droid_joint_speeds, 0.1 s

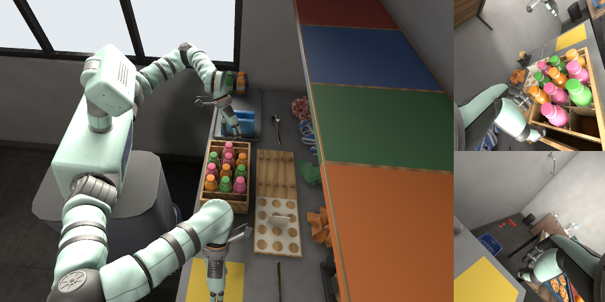R joints 152 94 -137 120 -151 137 -92, 441 -444 941, -2 -13 -99, -14 -98 13, 11, tips 13 27 105, 18 51 105, 3 52 105. L joints 98 69 -60 119 108 -74 46, 507 81 948, 0 -2 -100, -63 77 -1, 42, tips 13 -12 104, 18 -67 105, 3 -66 105. Torso joints 125. Base. Camera 449 -569 1645, 5 63 -77, 100 -6 1

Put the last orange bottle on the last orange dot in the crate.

[0.00, 0.00, 0.00, 0.00, 0.00, 0.00, 0.00, 0.87, 0.000, 0.000, 0.000, 0.000, 0.000, 0.000, 0.000, 0.000, 0.000, -0.19, 0.52, 0.10, 0.07, -0.01, 0.07, -0.08, 0.48, 0.000, 0.000, 0.000, 0.000, 0.000, 0.000, 0.000, 0.000, 0.000, 0.000, 0.000, 0.000, 0.00]
